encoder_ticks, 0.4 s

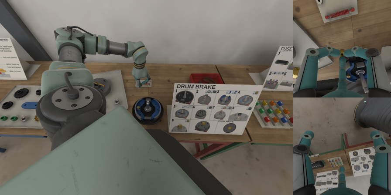R joints -10 122 25 109 -92 110 83, 363 -405 460, 0 0 -100, 0 100 0, 142, tips 0 -82 147, 71 41 147, -71 41 147. L joints 71 77 -92 104 -124 84 -23, 392 466 110, 0 0 -100, 89 -46 0, 12, tips 0 14 132, 13 -7 133, -12 -6 133. Torso joints 494. Base. Head 48 54. Camera 74 55 680, 39 44 -81, 74 -67 0
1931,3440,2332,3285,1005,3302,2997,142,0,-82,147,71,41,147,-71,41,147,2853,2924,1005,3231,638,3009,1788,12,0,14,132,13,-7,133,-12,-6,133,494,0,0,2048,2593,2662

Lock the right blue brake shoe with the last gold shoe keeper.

1933,3439,2332,3285,1005,3303,2997,142,0,-82,147,71,41,147,-71,41,147,2867,2829,1022,3255,597,3066,1910,0,0,5,126,0,0,124,1,1,123,494,0,0,2048,2593,2662
